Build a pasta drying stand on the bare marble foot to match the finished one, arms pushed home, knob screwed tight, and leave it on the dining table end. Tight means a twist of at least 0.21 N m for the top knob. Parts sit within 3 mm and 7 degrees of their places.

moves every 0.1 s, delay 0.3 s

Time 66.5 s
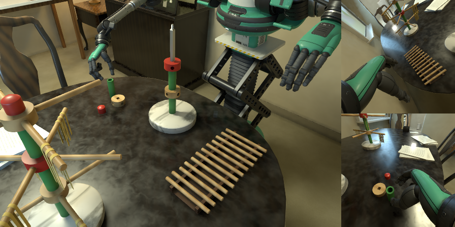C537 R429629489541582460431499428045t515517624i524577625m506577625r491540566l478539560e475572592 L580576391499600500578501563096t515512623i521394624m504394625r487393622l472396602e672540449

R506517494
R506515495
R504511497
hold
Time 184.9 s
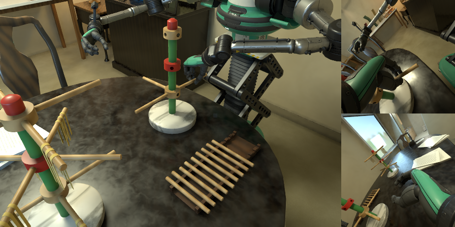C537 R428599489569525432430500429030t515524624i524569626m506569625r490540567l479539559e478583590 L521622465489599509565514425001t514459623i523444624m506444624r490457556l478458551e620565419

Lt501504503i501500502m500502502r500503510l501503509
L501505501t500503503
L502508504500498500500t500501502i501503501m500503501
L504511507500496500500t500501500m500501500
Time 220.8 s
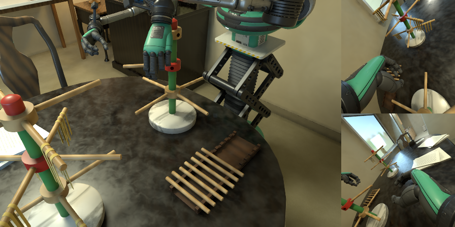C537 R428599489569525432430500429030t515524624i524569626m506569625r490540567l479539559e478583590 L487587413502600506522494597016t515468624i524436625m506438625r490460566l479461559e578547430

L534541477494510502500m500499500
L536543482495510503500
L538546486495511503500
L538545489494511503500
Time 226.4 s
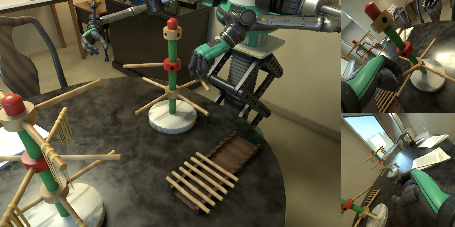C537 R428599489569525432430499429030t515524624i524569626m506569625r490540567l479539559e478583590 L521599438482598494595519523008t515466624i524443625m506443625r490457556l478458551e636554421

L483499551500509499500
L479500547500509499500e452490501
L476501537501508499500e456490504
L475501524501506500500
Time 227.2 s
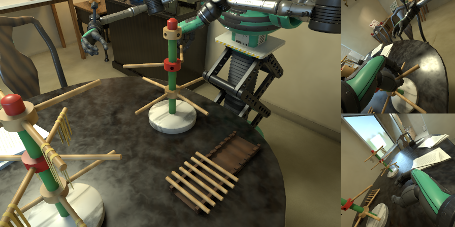C537 R428599489569525432430500429030t515524624i524569626m506569625r490540567l479539559e478583590 L508594476485599500599515499008t515466624i524443625m506443625r490457556l478458551e604547420

hold
hold
hold
hold
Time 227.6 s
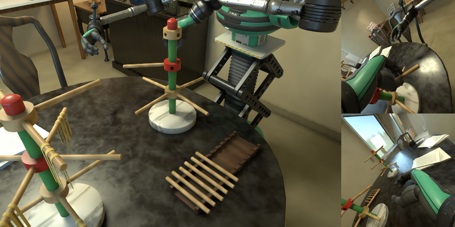C537 R428599489569525432430500429030t515524624i524569626m506569625r490540567l479539559e478583590 L501593478485599500599515495008t515466624i524443625m506443625r490457556l478458551e599547421

L501505500500501500500
hold
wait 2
L499505498499499500500
L498505496
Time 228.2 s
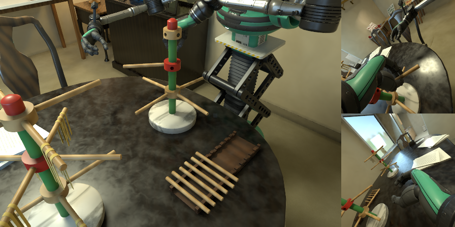C537 R428599489569525432430500429030t515524624i524569626m506569625r490540567l479539559e478583590 L501593478485599501599515494008t515466624i524443625m506443625r490457556l478458551e599547421

L498504495499499500500
L499504495499499500500
L500504495
L500505496
L500505496
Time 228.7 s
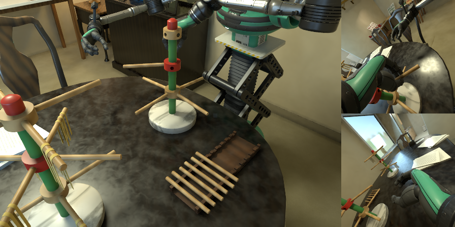C537 R428599489569525432430500429030t515524624i524569626m506569625r490540567l479539559e478583590 L501593477485599499599515495008t515466624i524443625m506443625r490457556l478458551e599547421

L500505497
hold
hold
hold
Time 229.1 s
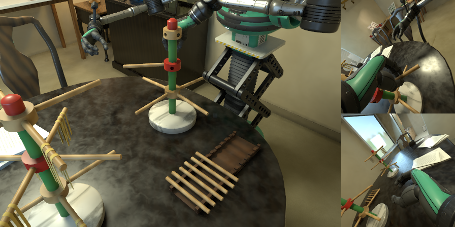C537 R428599489569525432430500429030t515524624i524569626m506569625r490540567l479539559e478583590 L501593475485599499599515495008t515466624i524443625m506443625r490457556l478458551e600547421

L500504496
L499504492500499500500
L499504491
L500505493500499500500
L500505494
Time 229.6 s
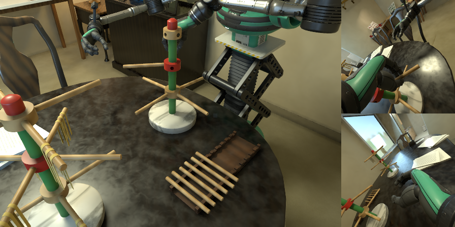C537 R428599489569525432430500429030t515524624i524569626m506569625r490540567l479539559e478583590 L501593474485599499599515495008t515466624i524443625m506443625r490457556l478458551e601547421

L500505496
L500504497
hold
hold
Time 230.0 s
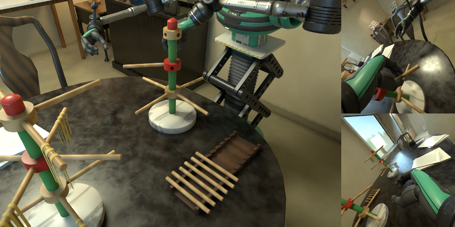C537 R428599489569525432430500429030t515524624i524569626m506569625r490540567l479539559e478583590 L500593471485599498599515497008t515466624i524443625m506443625r490457556l478458551e602548420

L500505499
Lt499493498i499503499m500503499
Lt500498500i500501500m500501500
L500504499t500501500i500499500m500499500
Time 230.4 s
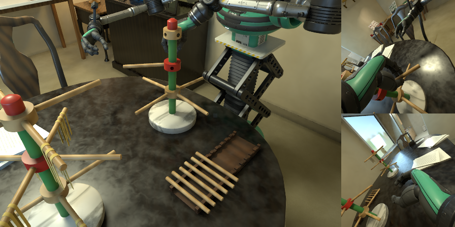C537 R428599489569525432430500429030t515524624i524569626m506569625r490540567l479539559e478583590 L500593470485599498599515497008t517466624i524443625m506443625r490457556l478458551e602548420

Lt500501500i500499500m500499500
Lt500502500i500498500m500498500
Lt500502500i500497500m500497500
Lt500505500i500493500m500493500r500501501l500501501
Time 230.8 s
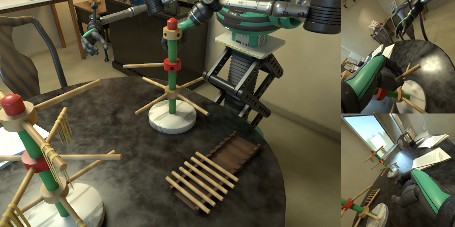C537 R428599489569525432430500429030t515524624i524569626m506569625r490540567l479539559e478583590 L500593470485599498599515497010t517467625i524442626m506442625r490457556l478458551e602548420

Lt499505500i500492500m500492500r500501502
Lr500502506l500502505
L500504501t499502500r500501504l500501504
Lr500503504l501502504
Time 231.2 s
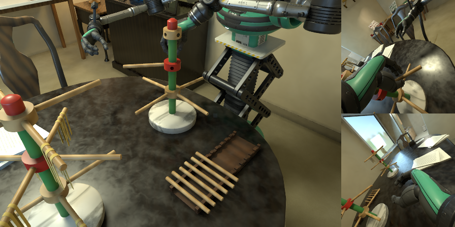C537 R428599489569525432430500429030t515524624i524569626m506569625r490540567l479539559e478583590 L500593470485599498599515497019t517471625i524437625m506437625r490458556l478459551e602548420

Lr500502503l501501504
Lt499500500r500501503
hold
Lr500499501
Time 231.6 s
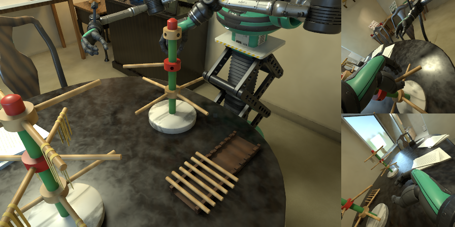C537 R428599489569525432430500429030t515524624i524569626m506569625r490540567l479539559e478583590 L500593470485599498599515497026t516474625i524433626m506433626r491461562l479461556e602547420

L501500501r500499501
L502492501l500500501
L504483500t500497500i500503500m500503500r499499501e503488502
L505477500t500494499i499503499m500503499l500499500
L507470500t500498500i500503500m500502500r500500501
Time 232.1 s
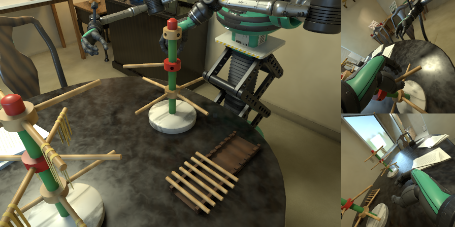C537 R428599489569525432430500429030t515524624i524569626m506569625r490540567l479539559e478583590 L500592470485599498599515497026t515474625i524433626m506433626r491460565l479461559e602547420

L511462500t500499500i500501500m500501500
L518463498500499500500t500496499i500503500m500503499r500500499l500500499
L524473495500498500500t500499500i500501500m500501500r499500500l500501500
L528491487500496500500t500496499i499502499m500502499r500500499l500500499e531497499
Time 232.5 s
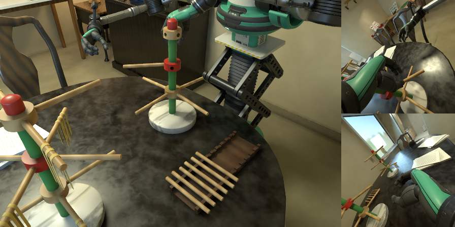C537 R428599489569525432430500429030t515524624i524569626m506569625r490540567l479539559e478583590 L502581470485599498599515497019t515470624i524436625m506435625r490460566l479461559e605542421

L529510479500494500500t500501500i500500501m500501500r500500501l501500501
L528526471501492501500t500498500i500501500r501500500l501500500
L524536465501490501500t501495499i500503500m500502500r500499498l500500498
L520541462500490501500t500501501i500500499m500500501r500500501l500500501
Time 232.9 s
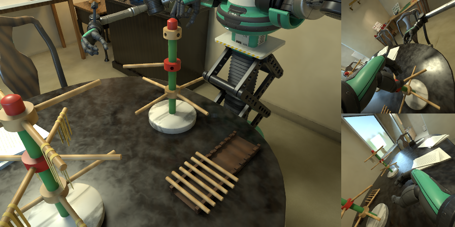C537 R428599489569525432430500429030t515524624i524569626m506569625r490540567l479539559e478583590 L511568468484599498599516500016t515468624i524438625m506437625r490460566l478461559e614539421

L517542460499490501500i500499500r500500501l500500501
L514541458499490501500
L512540457500490501500
L510539456500490501500
